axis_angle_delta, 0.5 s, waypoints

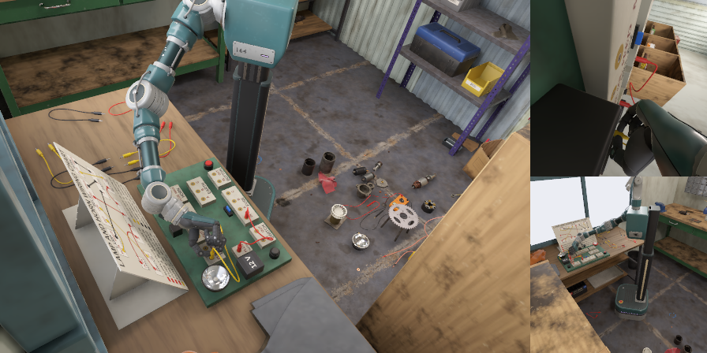R 677 66 840, 74 54 -41, -59 81 0, 0, tips 17 35 106, 19 55 107, 7 45 63, -10 43 56, -22 42 51. Base. Camera 1211 182 1791, -67 -3 -74, -19 97 14

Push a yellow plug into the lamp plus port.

position: -0.1 -0.1 -0.7; rotation: -0.27 0.96 -0.06 0.6; gripper: 0.1; thumb: 0.4 1.6 -1.0; index: 0.3 -1.4 -0.9; middle: 0.0 -0.1 0.0; ring: 0.0 0.0 0.0; little: 0.1 -0.1 0.1
base: 0.0 0.0 -0.1
